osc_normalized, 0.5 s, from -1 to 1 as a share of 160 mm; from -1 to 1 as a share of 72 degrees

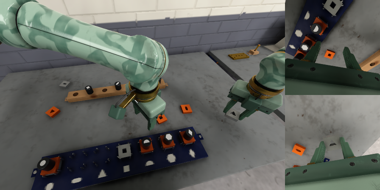R 404 -335 78, 2 -1 -100, -61 -79 0, 40. L 363 -5 112, 0 -1 -100, 81 59 -1, 60. Base. Head 0 49. Camera 173 0 441, 66 0 -75, 0 -100 0

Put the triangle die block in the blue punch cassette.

[-0.214, 0.650, 0.138, 0.002, -0.001, 0.248, 0.44, 0.291, 0.505, -0.005, 0.001, 0.002, 0.132, -0.10, 0.000, 0.000, 0.000, 0.000, 0.000]
